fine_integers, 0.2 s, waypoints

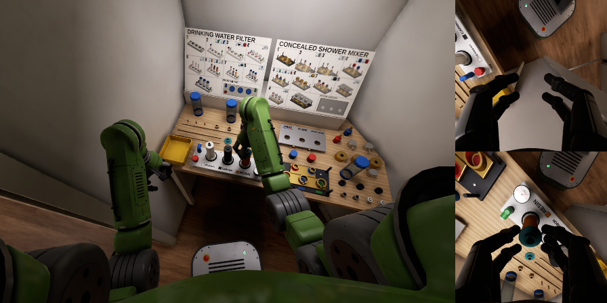R 499 -138 151, 0 0 -100, -42 91 0, 34, tips 18 -25 147, 18 25 146, -18 25 147, -18 -25 146. L 385 209 216, 0 0 -100, -72 69 0, 41, tips 19 29 147, 18 -28 146, -18 -28 147, -18 28 146. Base. Camera 100 -8 841, 51 -6 -86, -12 -99 0
49895,-13806,15105,-6757,30677,0,3357,1837,-2468,14674,1842,2489,14648,-1842,2479,14667,-1842,-2546,14646,38514,20897,21564,12348,-28863,29,4091,1890,2855,14661,1842,-2836,14631,-1842,-2815,14689,-1842,2801,14638,0,0,0

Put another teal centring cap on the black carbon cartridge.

49877,-13796,15288,-6756,30678,-4,3426,1831,-2515,14684,1842,2504,14641,-1842,2497,14630,-1842,-2566,14665,38514,20890,21563,12350,-28868,12,4128,1892,2860,14660,1842,-2853,14633,-1842,-2886,14681,-1842,2820,14712,5,3,-1
